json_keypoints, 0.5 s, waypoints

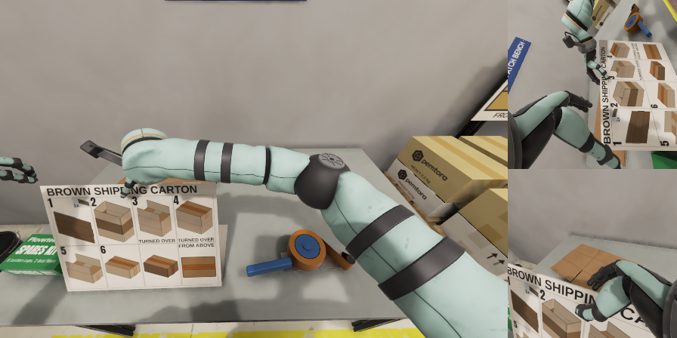R 440 306 252, -22 68 -70, 96 2 -27, 35, tips 13 16 104, 18 63 105, 4 64 105. L 346 454 345, 24 25 -94, -71 71 1, 81, tips 13 10 103, 18 -89 104, 3 -90 105. Base. Head 0 33. Camera 155 3 564, 75 0 -66, 0 -100 0
{"right": {"points": [466.0, 225.1, 336.0, 413.5, 305.6, 259.0, 466.8, 307.0, 244.0], "thumb": [12.6, 15.5, 104.4], "index": [17.6, 62.9, 105.2], "middle": [3.6, 64.1, 104.7]}, "left": {"points": [317.6, 423.9, 458.2, 310.6, 489.1, 345.8, 381.7, 418.0, 345.1], "thumb": [12.7, 10.3, 103.3], "index": [17.8, -89.0, 104.3], "middle": [3.4, -89.5, 105.3]}, "base": [0.0, 0.0, 0.000], "head": [0.000, 0.574]}

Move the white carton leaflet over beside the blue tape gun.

{"right": {"points": [466.0, 225.0, 336.1, 420.7, 305.7, 257.1, 459.6, 306.6, 246.1], "thumb": [12.7, 22.9, 104.5], "index": [17.6, 53.4, 105.2], "middle": [3.6, 56.5, 104.7]}, "left": {"points": [317.6, 424.0, 458.1, 310.5, 489.2, 345.7, 381.7, 418.1, 345.0]}, "base": [0.0, 0.1, 0.000], "head": [0.002, 0.574]}
